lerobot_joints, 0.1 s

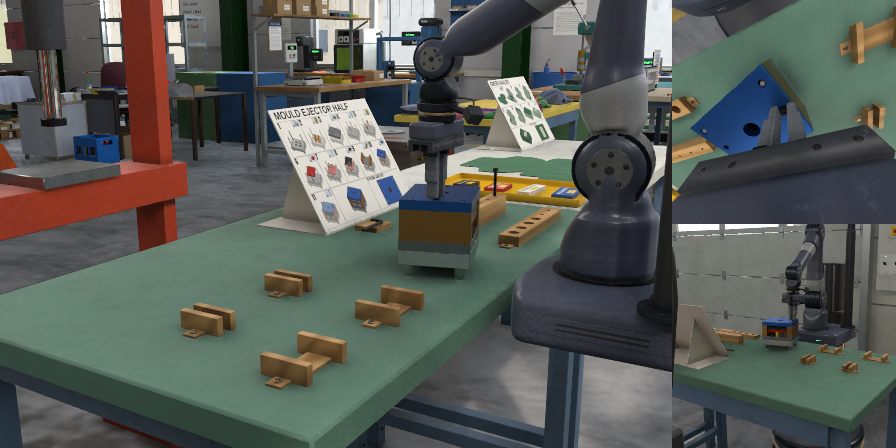R joints -6 7 115 -1 58 -169, 346 27 1007, 1 -2 -100, 9 100 -1, 12. Torso joints 513. Base. Camera -176 1190 1252, 52 -82 -23, -85 -53 -1
{"j1.pos": -5.9, "j2.pos": 7.4, "j3.pos": 114.6, "j4.pos": -1.0, "j5.pos": 57.7, "j6.pos": -168.5, "grip.pos": 11, "t1.pos": 513.4, "forward.pos": 0.0, "left.pos": 0.0, "turn_left.pos": 0.0}

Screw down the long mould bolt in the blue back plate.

{"j1.pos": -6.0, "j2.pos": 7.3, "j3.pos": 114.5, "j4.pos": -1.1, "j5.pos": 58.0, "j6.pos": -157.4, "grip.pos": 0, "t1.pos": 513.4, "forward.pos": 0.0, "left.pos": 0.0, "turn_left.pos": 0.0}
